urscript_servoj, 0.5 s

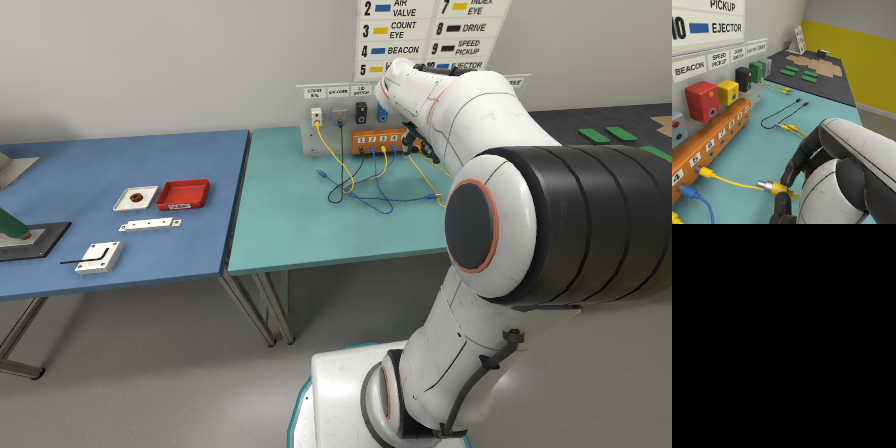R joints 7 1 103 -61 68 91, 628 -189 970, 38 -1 -93, -2 -100 1, 0, tips 24 51 154, 26 80 156, 9 64 89, -14 60 80, -31 59 72. Torso joints 322. Base. Head -8 49. Camera 19 145 1386, 65 -9 -75, -14 -99 0
servoj([0.1142, 0.0253, 1.7891, -1.0710, 1.1947, 1.5808])
rq_move(255)
set_thumb([0.024, 0.051, 0.154])
set_index([0.026, 0.080, 0.156])
set_middle([0.009, 0.064, 0.089])
set_ring([-0.014, 0.060, 0.080])
set_little([-0.031, 0.059, 0.072])
set_torso([0.322])
set_base([0.000, 0.000, 0.0000])
set_head([-0.1355, 0.8489])

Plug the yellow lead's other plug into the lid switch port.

servoj([-0.0804, 0.1094, 1.6338, -1.1583, 1.4500, 1.6183])
set_thumb([0.025, 0.059, 0.151])
set_index([0.027, 0.071, 0.152])
set_middle([0.009, 0.065, 0.089])
set_ring([-0.014, 0.061, 0.079])
set_little([-0.030, 0.059, 0.073])
set_base([0.000, 0.000, 0.0001])
set_head([-0.1330, 0.8487])
